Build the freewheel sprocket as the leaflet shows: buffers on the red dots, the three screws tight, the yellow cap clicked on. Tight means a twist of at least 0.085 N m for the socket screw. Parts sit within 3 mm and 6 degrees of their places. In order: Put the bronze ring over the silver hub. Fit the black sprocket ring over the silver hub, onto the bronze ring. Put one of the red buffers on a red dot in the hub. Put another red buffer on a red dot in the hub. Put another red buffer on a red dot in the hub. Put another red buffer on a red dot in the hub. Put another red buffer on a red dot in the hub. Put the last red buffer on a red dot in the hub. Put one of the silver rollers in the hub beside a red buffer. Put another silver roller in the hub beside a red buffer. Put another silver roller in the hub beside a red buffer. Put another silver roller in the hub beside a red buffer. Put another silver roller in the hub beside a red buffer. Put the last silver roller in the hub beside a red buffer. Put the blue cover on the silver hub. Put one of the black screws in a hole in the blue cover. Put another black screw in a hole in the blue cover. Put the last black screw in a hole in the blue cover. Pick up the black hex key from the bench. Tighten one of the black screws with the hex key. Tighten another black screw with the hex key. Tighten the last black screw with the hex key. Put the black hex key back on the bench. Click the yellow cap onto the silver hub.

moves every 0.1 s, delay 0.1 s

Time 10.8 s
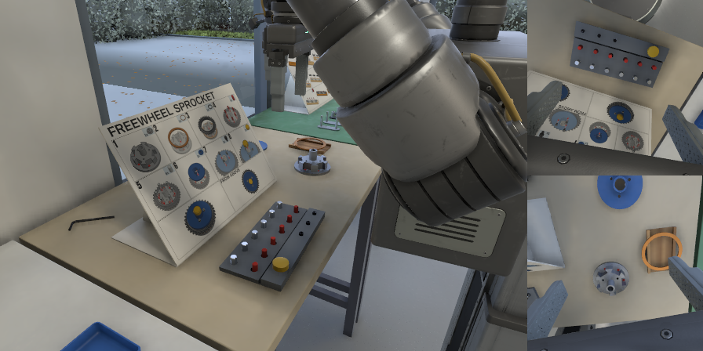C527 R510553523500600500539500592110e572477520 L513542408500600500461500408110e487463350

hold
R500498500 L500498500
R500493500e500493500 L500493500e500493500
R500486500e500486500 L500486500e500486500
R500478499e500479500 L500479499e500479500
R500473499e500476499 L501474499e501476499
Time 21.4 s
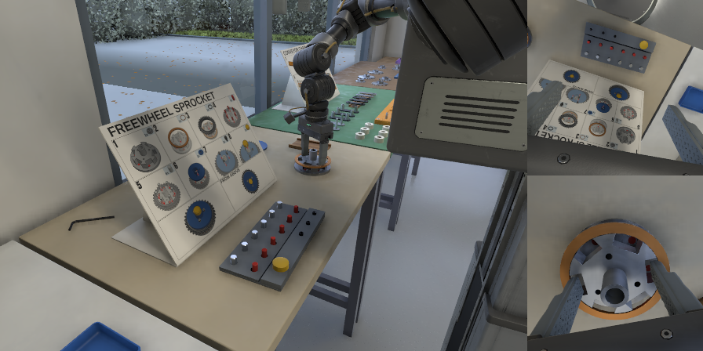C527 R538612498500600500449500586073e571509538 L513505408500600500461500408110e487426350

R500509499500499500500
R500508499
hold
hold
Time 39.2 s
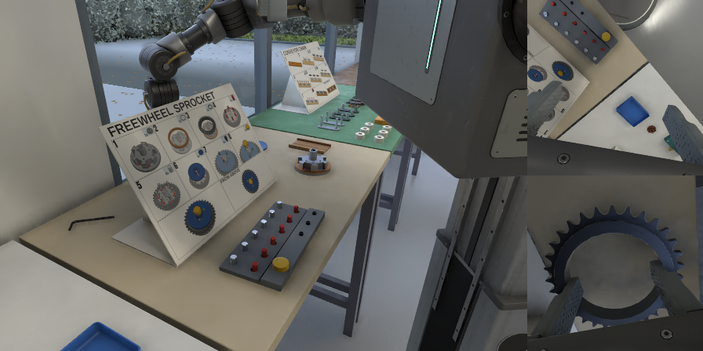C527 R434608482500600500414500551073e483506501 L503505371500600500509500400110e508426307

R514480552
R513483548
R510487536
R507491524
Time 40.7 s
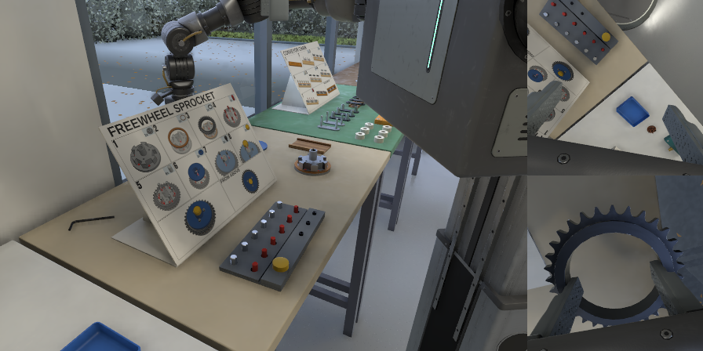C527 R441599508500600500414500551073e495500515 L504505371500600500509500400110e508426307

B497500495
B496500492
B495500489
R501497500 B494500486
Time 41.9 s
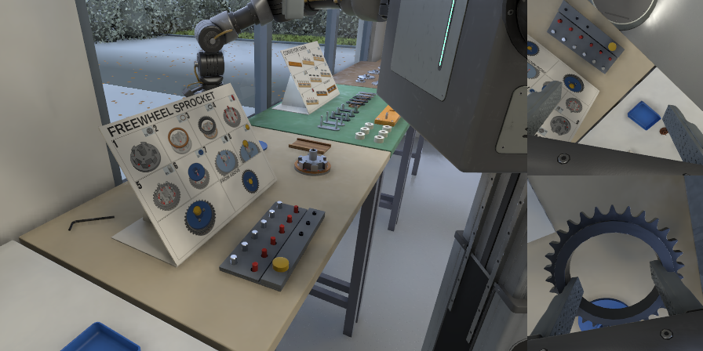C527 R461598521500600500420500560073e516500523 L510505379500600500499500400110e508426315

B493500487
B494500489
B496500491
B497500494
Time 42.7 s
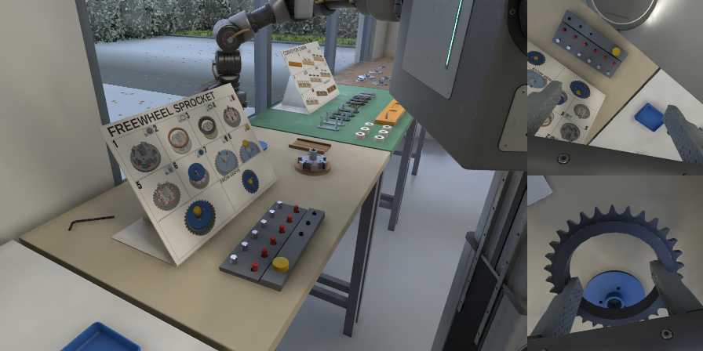C527 R473599528500600500423500564073e528500527 L514505383500600500493500400110e509426320

B478501454
L508498502 B481501461
B490500480
hold
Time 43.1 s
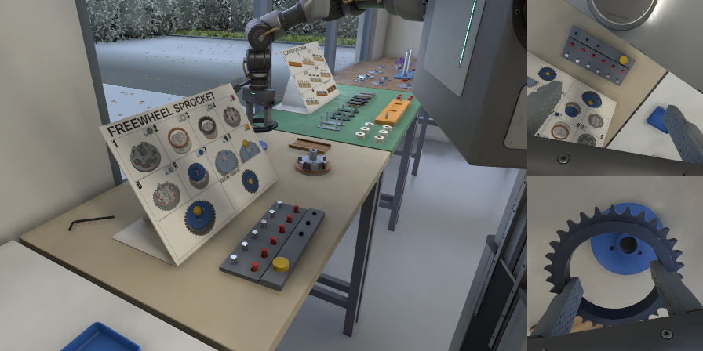C527 R496599539500600500430500572073e552500532 L522505390500600500483500401110e510426328

R490499495
hold
hold
hold
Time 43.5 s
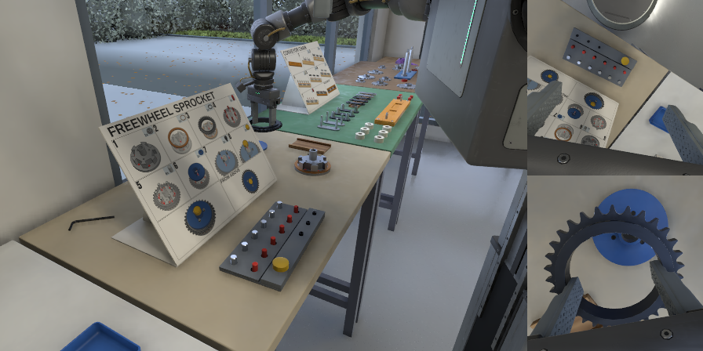C527 R499599540500600500431500573073e554500533 L522505391501600500481500402110e510426329

hold
hold
hold
hold
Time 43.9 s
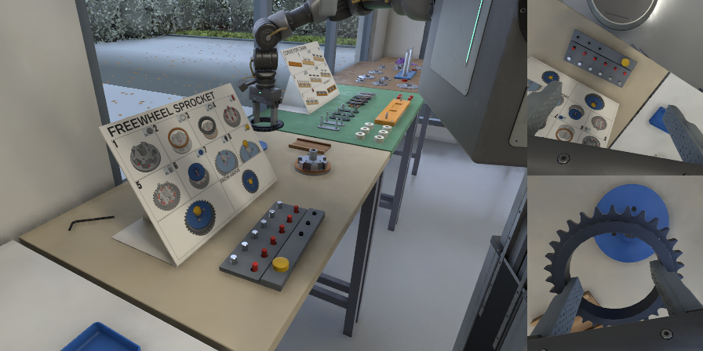C527 R501598541499600500432499573073e554500533 L525504392500600500481500402110e510426329

R499497499
R502499500
hold
hold
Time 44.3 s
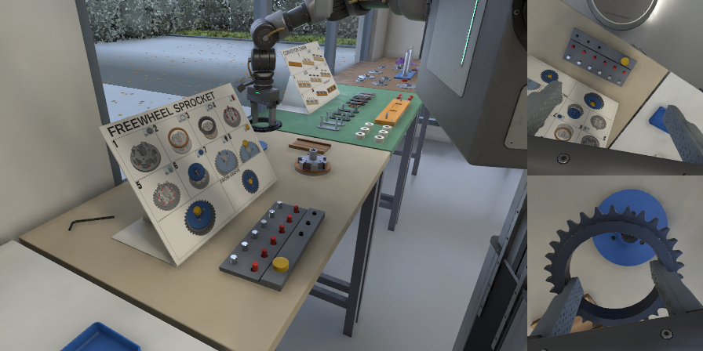C527 R500599540500600500431500573073e554500532 L523505392500600500482500402110e510426329

hold
hold
hold
R508496491500501500500
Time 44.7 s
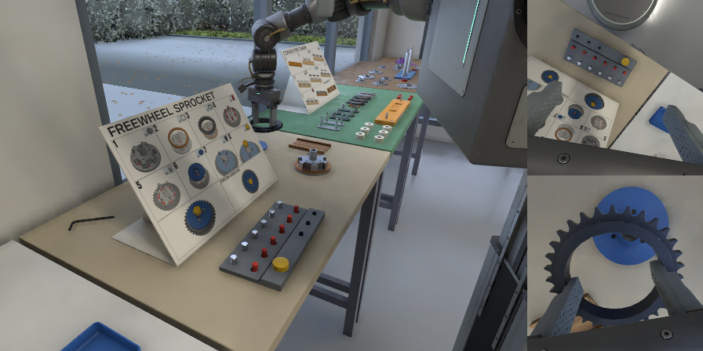C527 R500599540500600500432500573073e554500532 L523505392500600500481500402110e510426329

R516496482500502500500
R527495471500504500500
R533494463500505500500
R537494458500506500500
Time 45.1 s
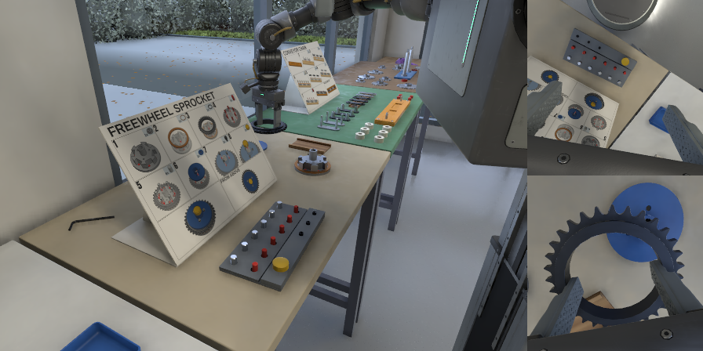C527 R505599535500600500433500575073e559500535 L523505392500600500481500402110e510426329

R538494456500506500500
R538494456499506500500
R538494456499506500500e519497506
R539495457499506500500
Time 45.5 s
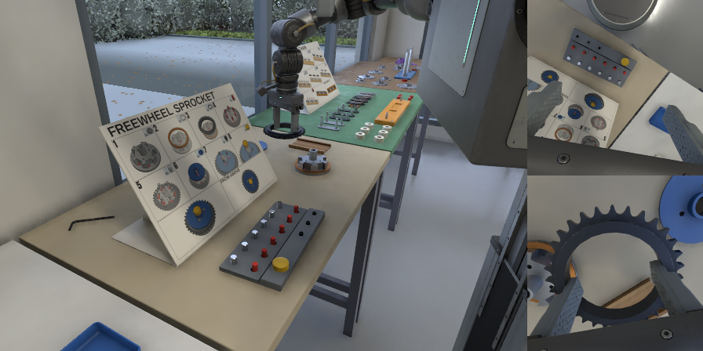C527 R517597521499600501439499579073e570500539 L523505392500600500481500402110e510426329

R538496457499506500500
R534498461499506499500
R529502467500505499500
R518508479500503499500
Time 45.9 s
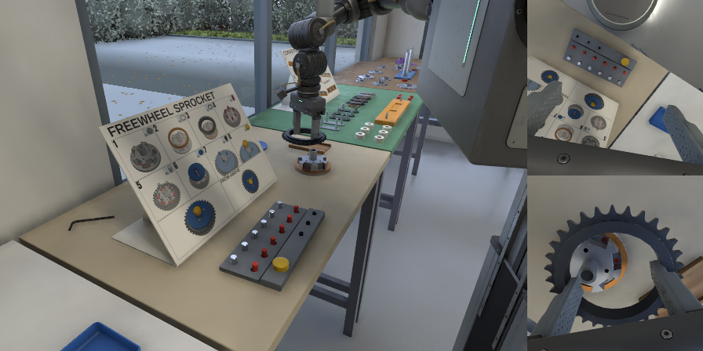C527 R533596504499600500446499584073e574500540 L524505392500600500481500402110e510426329

R510513490
R502509497
hold
hold
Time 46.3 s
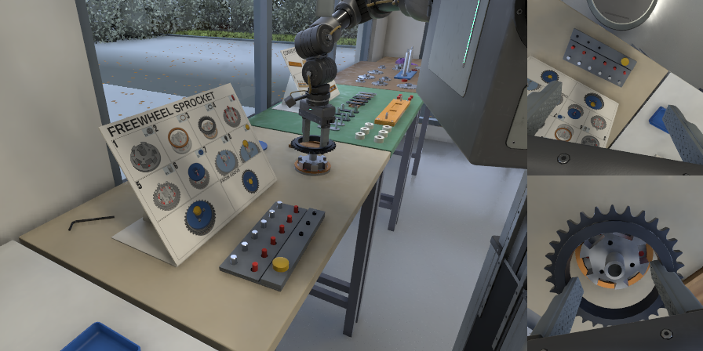C527 R538600498500600501449499586073e573503539 L523505392500600500481500402110e510426329

R501498499
hold
hold
R500498500
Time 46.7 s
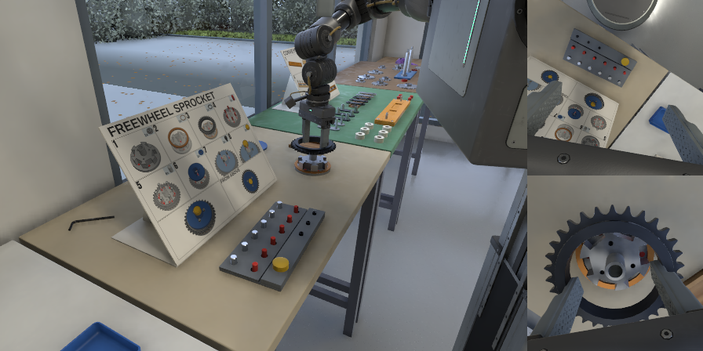C527 R538600498500600501449499586073e572503539 L523505392500600500481500402110e510426329

hold
hold
R500499499
R501507500
R502516500
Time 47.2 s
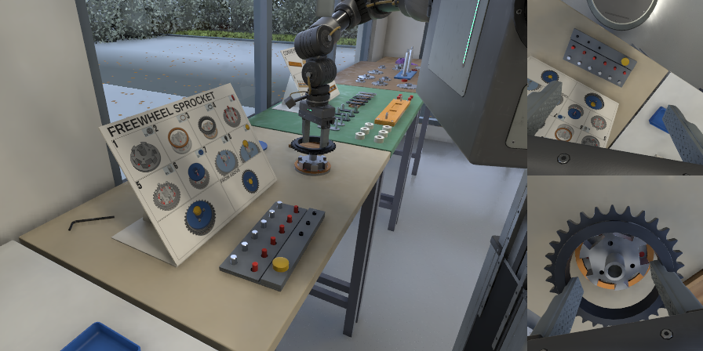C527 R538600498500600500449500586073e572503539 L523505392500600500481500402110e510426329

R503521501
R502520501
R501515501
R500510500
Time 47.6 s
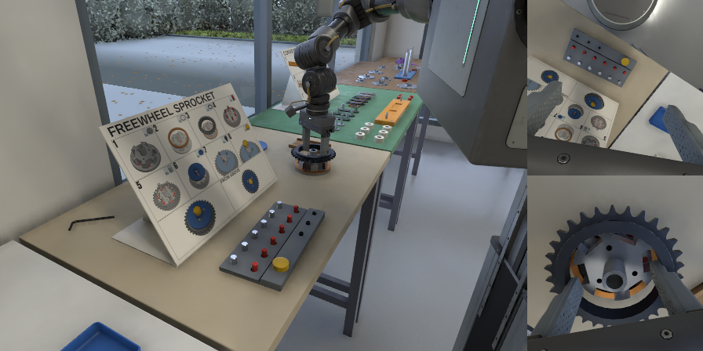C527 R539608499500600500449500586073e572507539 L523505392500600500481500402110e510426329

hold
hold
hold
hold
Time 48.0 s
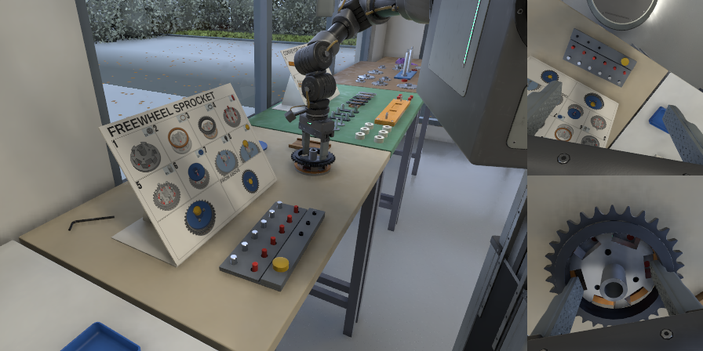C527 R539610499500600500449500586073e572508539 L523505391500600500481500402110e510426329

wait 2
R501504499e497500499
R501508500e496500499
R501511500e496502499
R501514500e498507499
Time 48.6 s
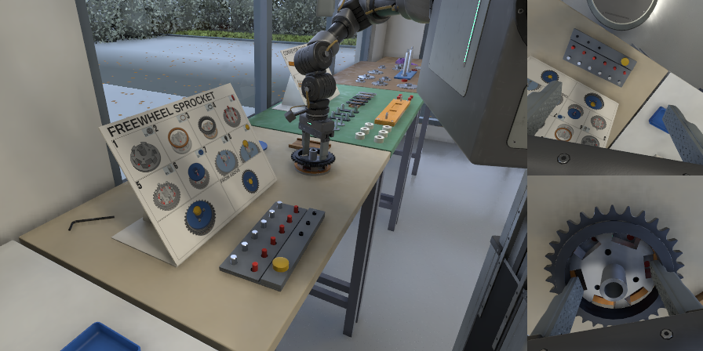C527 R539611499500600500449500586073e571507539 L524505391500600500481500402110e510426329

hold
hold
hold
hold
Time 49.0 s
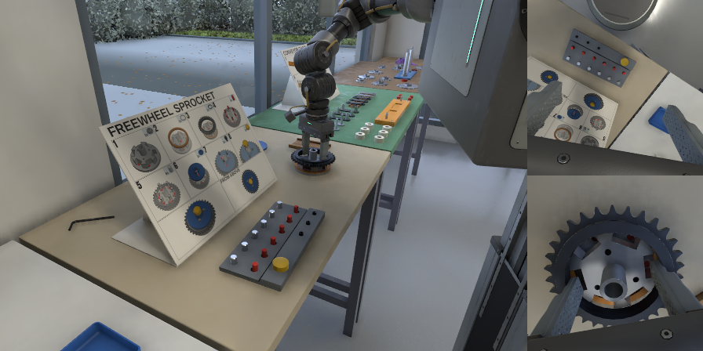C527 R539611499501600500449500586073e571507538 L524505391500600500481500402110e510426329

hold
hold
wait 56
R501508500
R501502500
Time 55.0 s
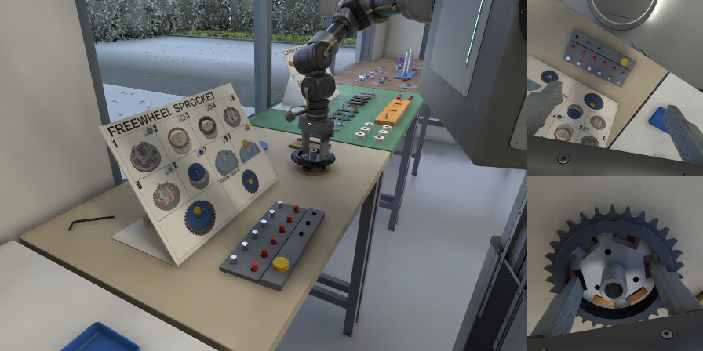C527 R539611499501600501449500586073e570508538 L524505391500600500481500402110e510426329

R500499499
R499497499
hold
hold
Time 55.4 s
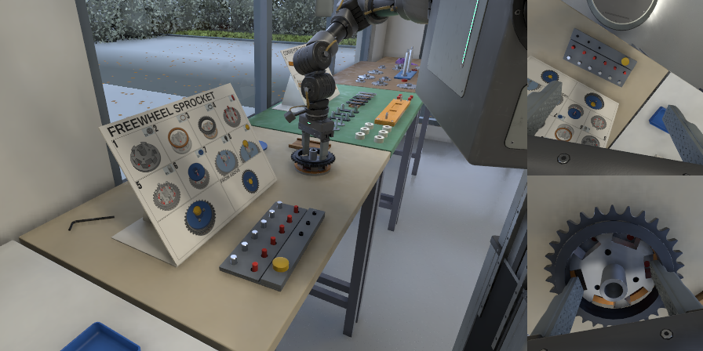C527 R539610499501600501449500586073e570508538 L523505392500600500481500402110e510426329

hold
hold
hold
hold
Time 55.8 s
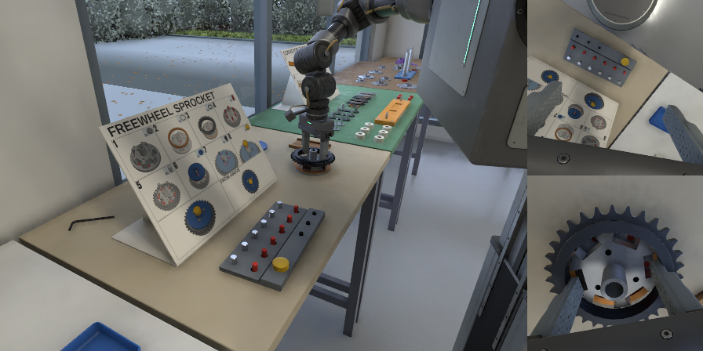C527 R539610499500600501449500586073e571507539 L524504392500600500481500402110e510426329

hold
hold
R500499498
R500500498500501500500
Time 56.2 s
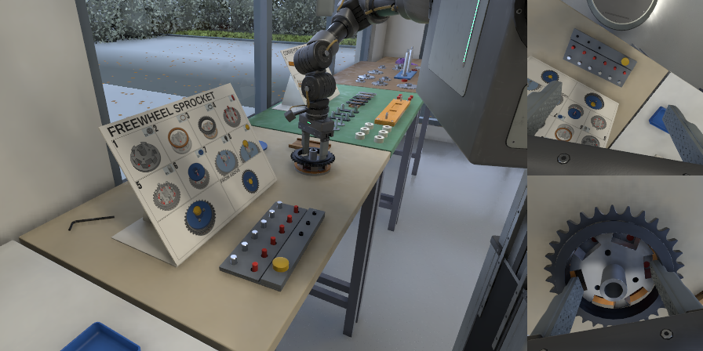C527 R539610499500600500449500586073e571507539 L523505392500600500481500402110e510426329

hold
R500500499
hold
R500499499500501501500
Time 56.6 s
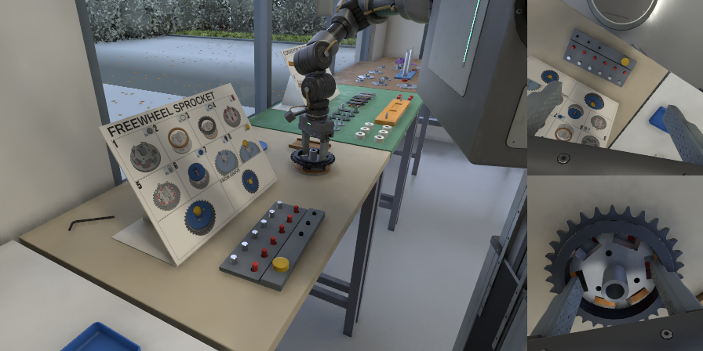C527 R539611498500600501449500586073e570508538 L523505392500600500481500402110e510426329

hold
R500499499
R499500500
R499501500
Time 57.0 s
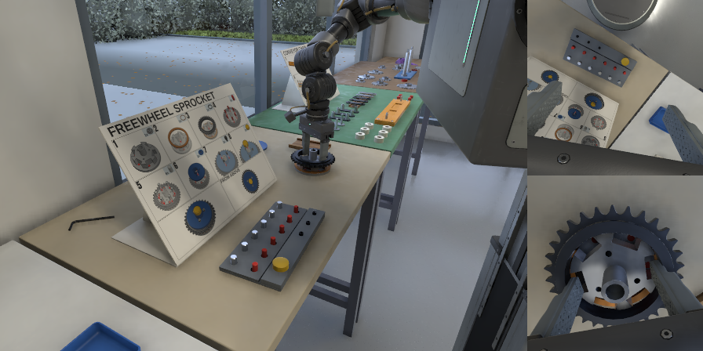C527 R539611498499600501450499587073e571508538 L523505392500600500481500402110e510426329

R500501499
R500500499
hold
hold
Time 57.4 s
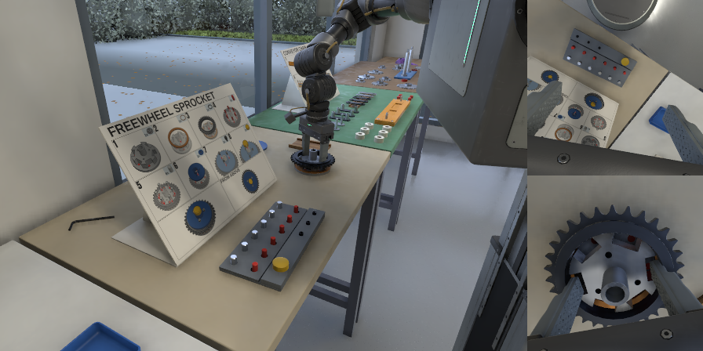C527 R539612498500600501450499587073e570508538 L523505392500600500481500402110e510426329

hold
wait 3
R500503499
R500508499
R500507499
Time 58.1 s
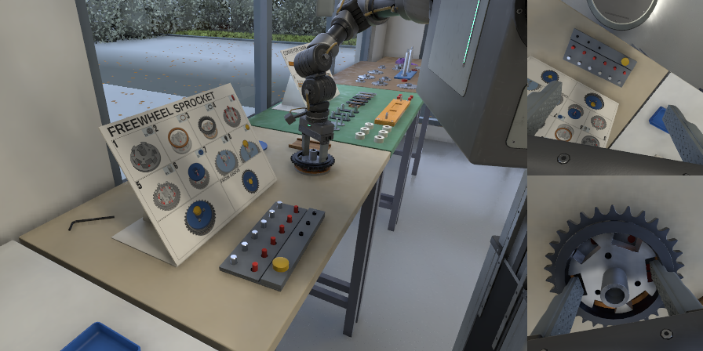C527 R539613498499600501450499587073e570509538 L524505392500600500481500402110e510426329

hold
hold
hold
hold
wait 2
